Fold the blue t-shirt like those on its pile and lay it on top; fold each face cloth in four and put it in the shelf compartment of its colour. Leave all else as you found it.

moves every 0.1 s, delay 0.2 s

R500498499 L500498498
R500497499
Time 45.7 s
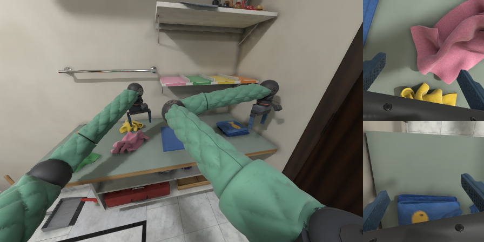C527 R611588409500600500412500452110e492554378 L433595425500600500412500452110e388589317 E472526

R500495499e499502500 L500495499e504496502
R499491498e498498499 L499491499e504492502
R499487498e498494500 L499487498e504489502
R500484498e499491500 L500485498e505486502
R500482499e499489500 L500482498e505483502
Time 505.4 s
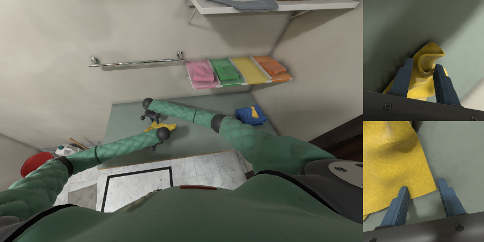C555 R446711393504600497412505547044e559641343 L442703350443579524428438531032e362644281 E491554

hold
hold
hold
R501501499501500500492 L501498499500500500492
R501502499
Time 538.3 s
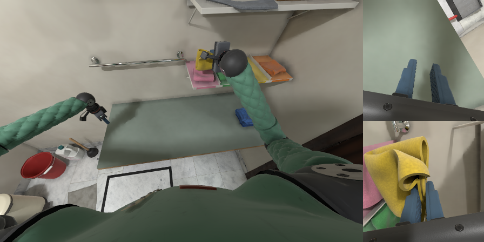C555 R538574404485529595496404528008e622650313 L368679372505600501425503566023e318593258 E491554

Re448525493
Re451522493
Re448521493
Re464513495
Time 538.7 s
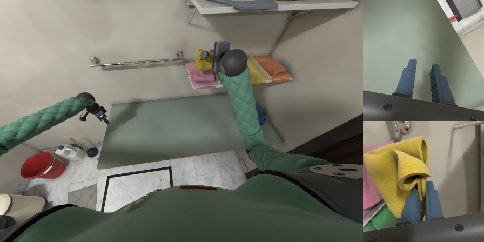C555 R537574404484529594496404529008e606660310 L368679372505600501425503566023e318593258 E491554

hold
hold
hold
hold
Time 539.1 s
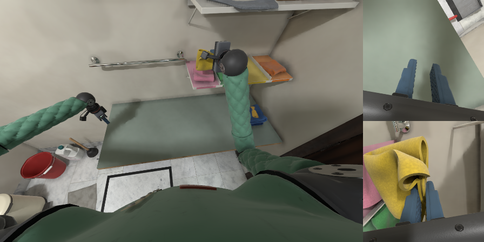C555 R538574404485529595496404529008e593665307 L369679372505600501425503566023e318593258 E491554

hold
hold
hold
hold
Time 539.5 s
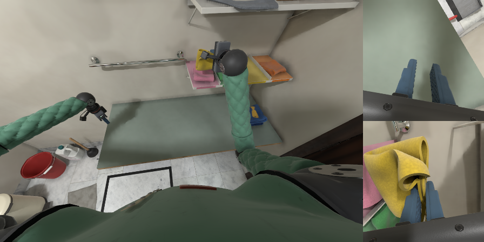C555 R538574404485529595496404529008e593665308 L369679372505600501425503566023e318593258 E491554

hold
hold
hold
R512499501
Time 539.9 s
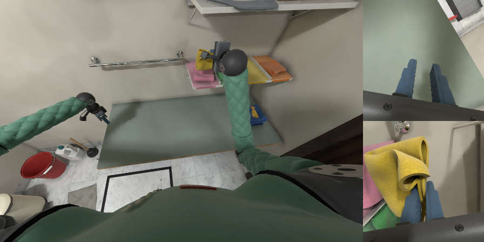C555 R538574404484529595496404529008e593665308 L369679372505600501425503566023e318593258 E491554

R524499503
R537499505
R544500506e528495488
R546500506
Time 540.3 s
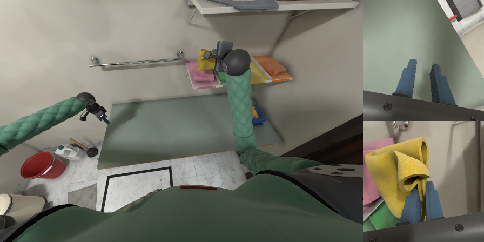C555 R542574405484529595496404528008e596665306 L369679372505600501425503566023e318593258 E491554

R544499506
R542500507
R542500507e524494489
R543500507
